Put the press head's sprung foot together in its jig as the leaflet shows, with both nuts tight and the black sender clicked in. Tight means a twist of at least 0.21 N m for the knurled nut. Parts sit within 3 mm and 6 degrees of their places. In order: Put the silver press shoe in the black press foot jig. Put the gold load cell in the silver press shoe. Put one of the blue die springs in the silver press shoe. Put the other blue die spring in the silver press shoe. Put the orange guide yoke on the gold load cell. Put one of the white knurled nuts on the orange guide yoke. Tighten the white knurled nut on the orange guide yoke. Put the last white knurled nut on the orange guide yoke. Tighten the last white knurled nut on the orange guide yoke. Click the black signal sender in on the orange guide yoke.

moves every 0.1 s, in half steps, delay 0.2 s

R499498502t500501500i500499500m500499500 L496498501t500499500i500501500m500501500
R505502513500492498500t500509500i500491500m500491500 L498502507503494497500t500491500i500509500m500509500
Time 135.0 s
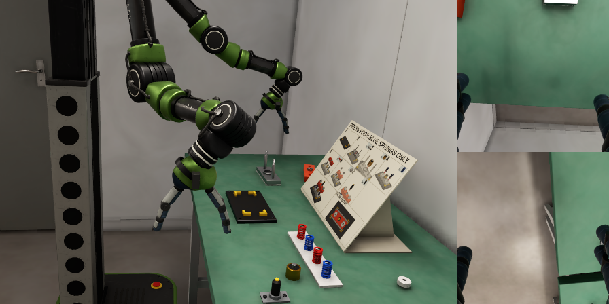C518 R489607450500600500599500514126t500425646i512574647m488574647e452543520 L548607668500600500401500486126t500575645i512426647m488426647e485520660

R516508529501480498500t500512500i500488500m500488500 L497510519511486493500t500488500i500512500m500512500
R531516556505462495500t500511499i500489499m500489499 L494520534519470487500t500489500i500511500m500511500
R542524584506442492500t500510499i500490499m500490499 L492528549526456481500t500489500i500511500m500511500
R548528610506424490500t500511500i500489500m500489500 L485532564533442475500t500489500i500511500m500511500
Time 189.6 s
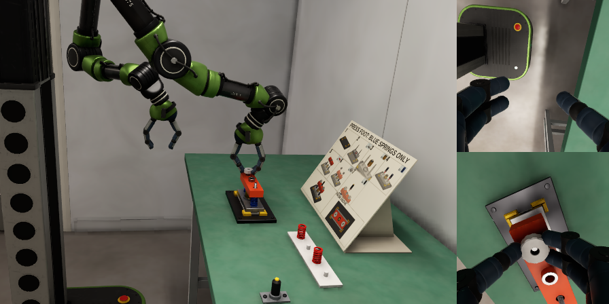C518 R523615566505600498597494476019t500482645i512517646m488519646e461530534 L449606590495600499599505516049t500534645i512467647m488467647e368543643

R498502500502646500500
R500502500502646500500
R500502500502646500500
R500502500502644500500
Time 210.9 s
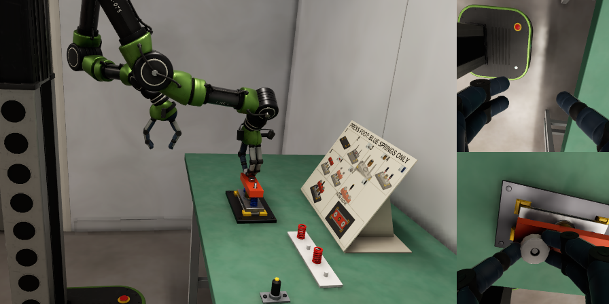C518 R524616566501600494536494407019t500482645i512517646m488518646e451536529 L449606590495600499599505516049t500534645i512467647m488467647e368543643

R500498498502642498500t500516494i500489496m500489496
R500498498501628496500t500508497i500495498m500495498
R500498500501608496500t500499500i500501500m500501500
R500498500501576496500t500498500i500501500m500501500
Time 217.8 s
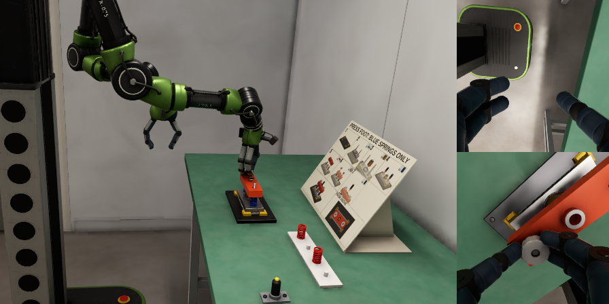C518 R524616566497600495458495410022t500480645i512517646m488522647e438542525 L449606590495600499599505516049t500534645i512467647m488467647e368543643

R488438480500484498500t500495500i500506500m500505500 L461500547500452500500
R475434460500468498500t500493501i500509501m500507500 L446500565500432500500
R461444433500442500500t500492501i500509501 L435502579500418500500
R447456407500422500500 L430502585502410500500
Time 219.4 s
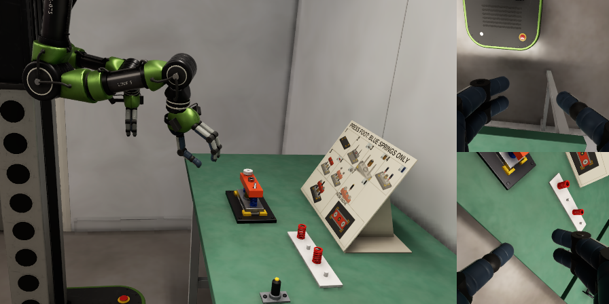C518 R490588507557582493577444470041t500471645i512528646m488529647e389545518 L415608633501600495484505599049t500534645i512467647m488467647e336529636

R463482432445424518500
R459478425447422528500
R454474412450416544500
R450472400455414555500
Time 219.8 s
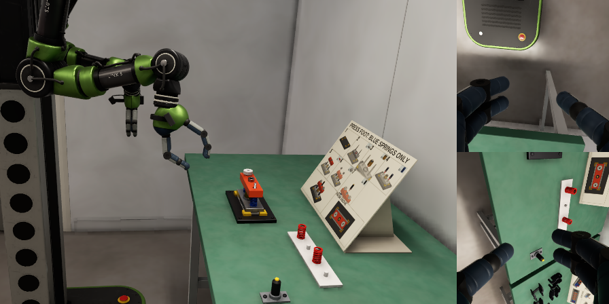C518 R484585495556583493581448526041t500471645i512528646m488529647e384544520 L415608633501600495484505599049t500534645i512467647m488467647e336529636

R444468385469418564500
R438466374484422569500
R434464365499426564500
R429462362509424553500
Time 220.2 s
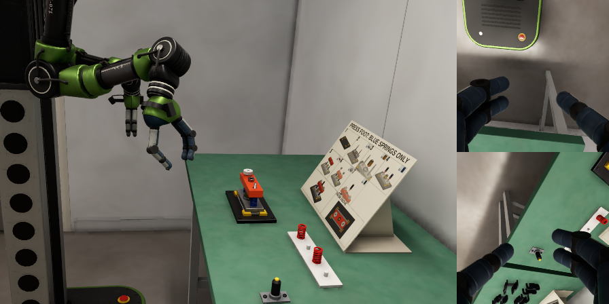C518 R474580478530595495565483574041t500471645i512528646m488529647e389545522 L415608633501600495484505599049t500534645i512467647m488467647e336529636

R428462364508416537500
R427464371503406522500
R434468385498408509500
R444472402495418503500
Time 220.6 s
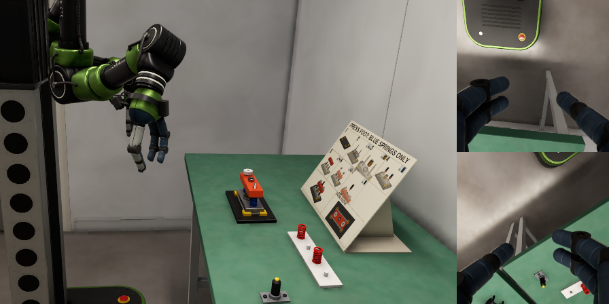C518 R462574455501600507526493596041t500471645i512528646m488529647e403547520 L415608633501600495484505599049t500534645i512467647m488467647e336529636

R457478425494438499500
R470486447496458499500
R485492470496476501500
R493496487498490500500
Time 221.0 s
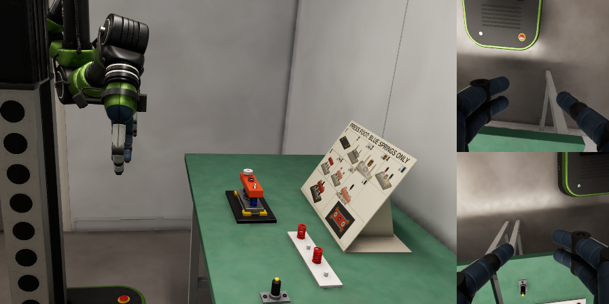C518 R452569439496600505480494598041t500471645i512528646m488529647e407547518 L415608633501600495484505599049t500534645i512467647m488467647e336529636

hold
hold
hold
hold
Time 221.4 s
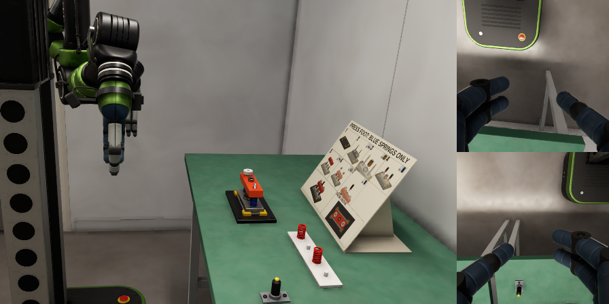C518 R451569436496600504473495596041t500471645i512528646m488529647e408548518 L415608633501600495484505599049t500534645i512467647m488467647e336529636

hold
R502500502 L500500502
hold
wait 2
R498500500
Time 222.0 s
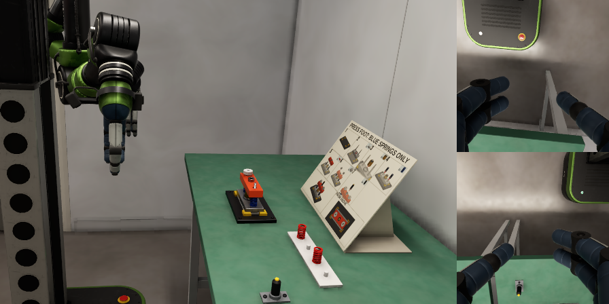C518 R451569436496600504473495596041t500471645i512528646m488529647e408547518 L415608633501600495484505599049t500534645i512467647m488467647e336529636

B501503500
B502508500
B503515500
B505522500
B507529500
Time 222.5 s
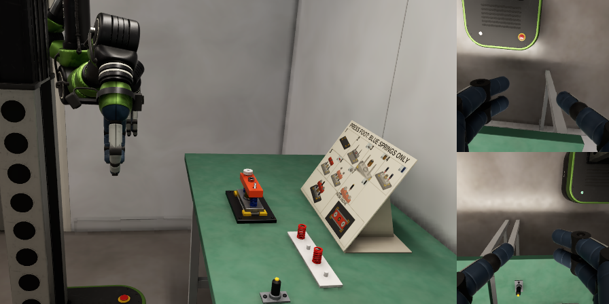C518 R451569437496600504473495596041t500471645i512528646m488529647e408547519 L415608634501600496484504599049t500534645i512467647m488467647e336529637

B508535501
B509540501
B510545500
B511550500
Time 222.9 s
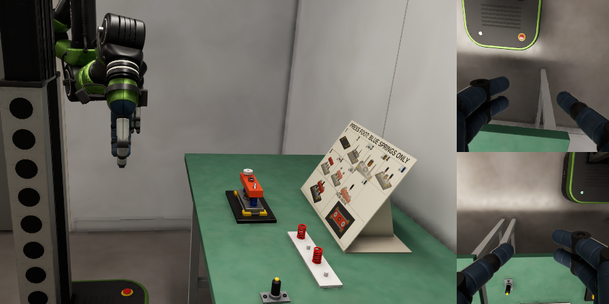C518 R452569450496600504473495596041t500471645i512528646m488529647e408547532 L415608646501600496484505599049t500534645i512467647m488467647e336529649

B512554501
B513558501
B514562501
B515566501
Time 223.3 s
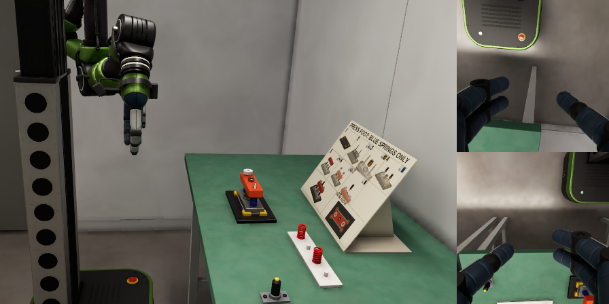C518 R453569471496600504473495596041t500471645i512528646m488529647e409547553 L417608668501600496484505599049t500534645i512467647m488467647e337529671

R501498504 B515568501
B516569500
B516570500
B516571501
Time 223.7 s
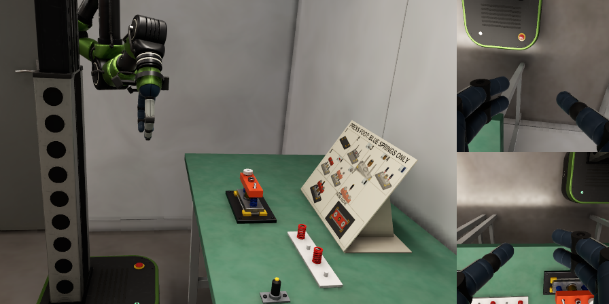C518 R455569500496600504473495596041t500471645i512528646m488529647e411547582 L418608697501600495483505598049t500534645i512467647m488467647e339529699

B516570501
B516569501
B515568501
B515567501
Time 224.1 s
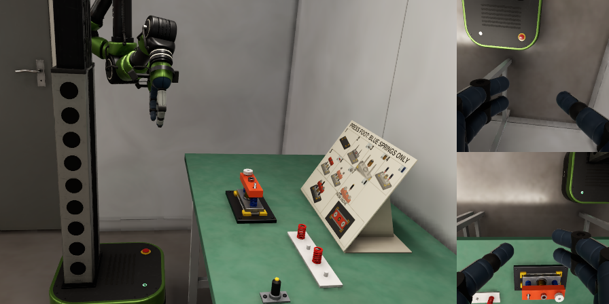C518 R457569532496600504472495596041t500471645i512528646m488529647e413547613 L419608729501600495483505598049t500534645i512467647m488467647e340529731

B515564500
B514560500
B513557501
B512553501
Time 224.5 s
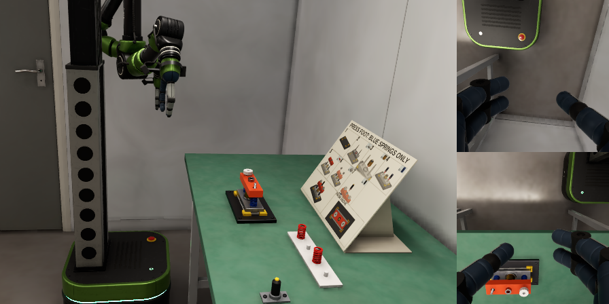C518 R459569562496600504472495596041t500471645i512528646m488529647e414547643 L420608759501600495483505598049t500534645i512467647m488467647e341529760

B511548500
B509542500
B508537501
B507531501
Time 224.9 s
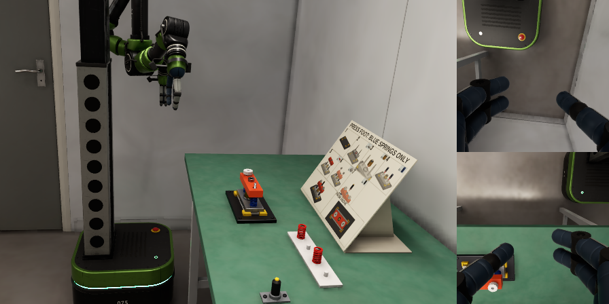C518 R460569586496600503472495596041t500471645i512528646m488529647e415547667 L422608783501600495483505598049t500534645i512467647m488467647e342529784

B506525500
B504518500
B503512500
B501506500
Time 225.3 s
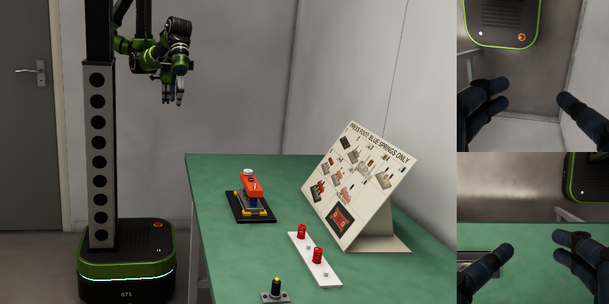C518 R461568602496600503472496596041t500471645i512528646m488529647e416547683 L422608798501600495483505598049t500534645i512467647m488467647e343529800

hold
hold
hold
hold
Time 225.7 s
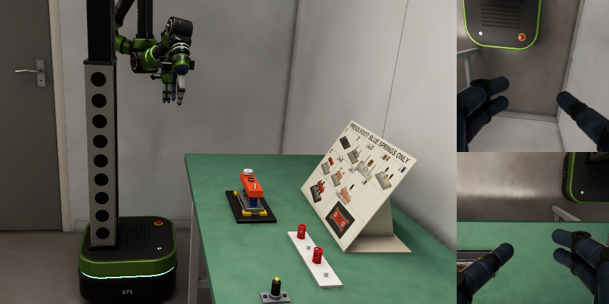C518 R461569604496600503472495596041t500471645i512528646m488529647e416547684 L422608800501600495483505598049t500534645i512467647m488467647e343529801

hold
hold
B507500500
B520501500
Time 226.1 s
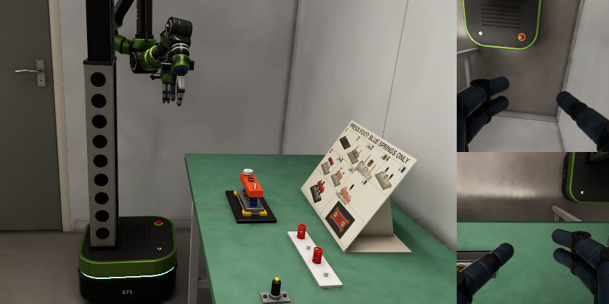C518 R461569603496600504472495596041t500471645i512528646m488529647e416547684 L422608800501600495483505598049t500534645i512467647m488467647e343529801

B534501499
B543501499
B547501500
B543502500
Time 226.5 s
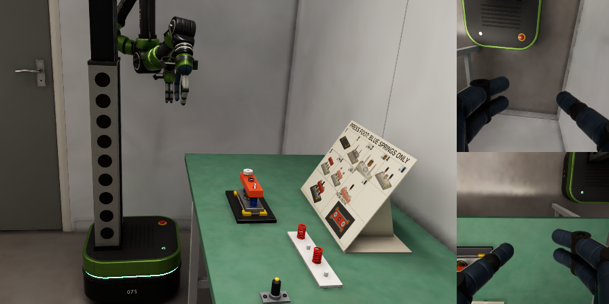C518 R466568604497600504472495596041t500471645i512528646m488529647e423547686 L428607801502600496483505598049t500534645i512467647m488467647e351529803

B533502499
B518501499
hold
hold
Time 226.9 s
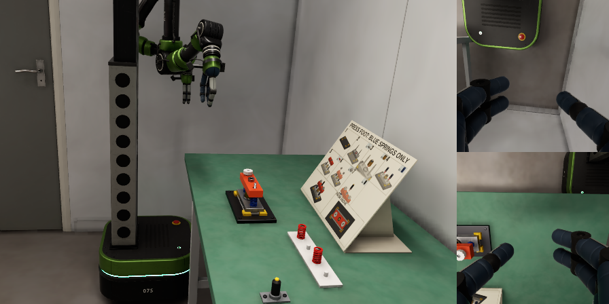C518 R488569609495600504472495596041t500471645i512528646m488529647e441548690 L449608805500600495483505598049t500534645i512467647m488467647e368529807

B500500500
B502500500
B504500500
B506500500
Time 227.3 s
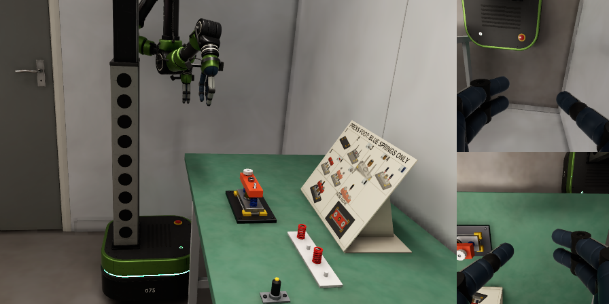C518 R485568608496600504472495596041t500471645i512528646m488529647e442547690 L447608805501600495483505598049t500534645i512467647m488467647e369529808

B507500500
B507500500
B507500500
B507500500
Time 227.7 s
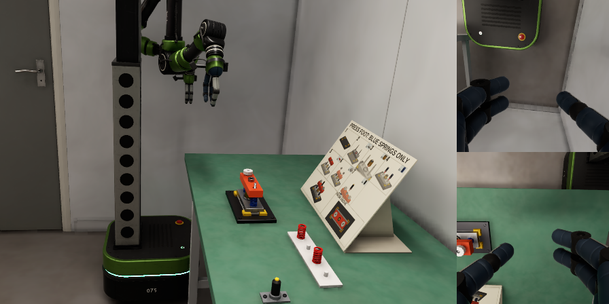C518 R490569609495600504472495596041t500471645i512528646m488529647e444548690 L451608806501600495483505598049t500534645i512467647m488467647e372529807

B508501500
B509501500
B510500500
B510500500
